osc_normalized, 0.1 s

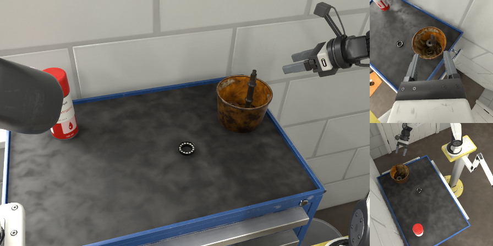R 539 -79 206, 62 55 -56, 66 -75 0, 48. Camera -85 383 679, 70 -24 -67, -29 -96 3

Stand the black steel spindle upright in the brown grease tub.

done
